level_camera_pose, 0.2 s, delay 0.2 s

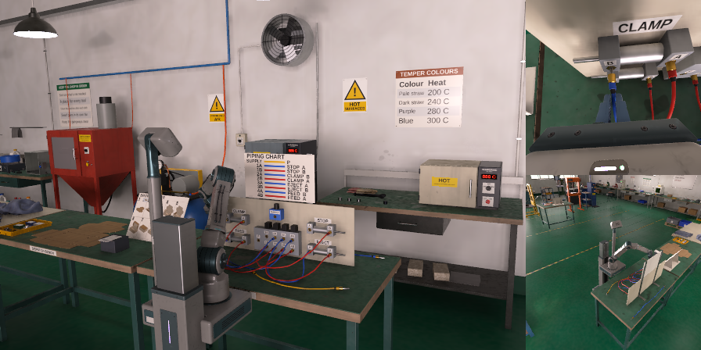R -255 625 2351, 25 86 44, 87 0 -50, 8. Base. Camera 1625, 0 16 99, 100 3 0
R436656838525586544587500450008 B500500500

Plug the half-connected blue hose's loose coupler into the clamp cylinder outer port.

R438656841525586544587500450009
